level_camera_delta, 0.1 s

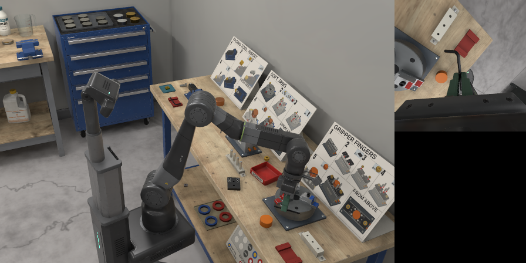R 333 1101 1154, -11 98 -17, -39 -20 -90, 5. Base. Camera 2168, 1 56 83, 100 -1 0

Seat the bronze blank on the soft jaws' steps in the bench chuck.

R502515465522525486495 B500500500
